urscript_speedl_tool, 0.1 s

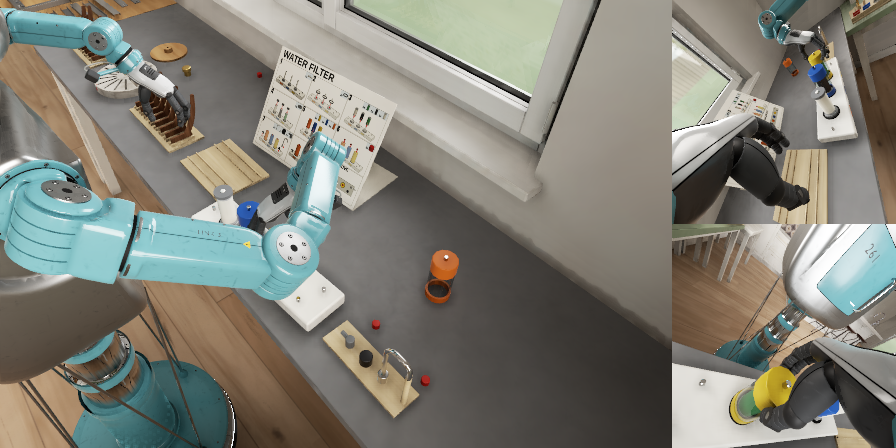R -122 796 705, -1 100 0, -97 -1 -26, 53, tips 15 12 124, 24 80 125, 6 80 125. L -418 714 1026, 0 100 0, -98 0 18, 62, tips 15 -8 125, 24 -85 126, 6 -85 126. Base. Camera 948, 0 73 68, 100 0 0

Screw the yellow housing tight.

speedl(in_tool([0.000, 0.000, 0.000, 0.00, 0.00, 0.00]), a=5) # right
rq_move(157) # right
set_thumb([0.000, -0.027, 0.001]) # right
set_index([0.001, 0.023, 0.001]) # right
set_middle([0.000, 0.023, 0.001]) # right
speedl(in_tool([0.000, 0.000, 0.000, 0.00, 0.00, 0.00]), a=5) # left
rq_move(89) # left
set_thumb([0.000, 0.000, 0.000]) # left
set_index([0.000, 0.000, 0.000]) # left
set_middle([0.000, 0.000, 0.000]) # left
set_base([0.000, 0.000, 0.00])
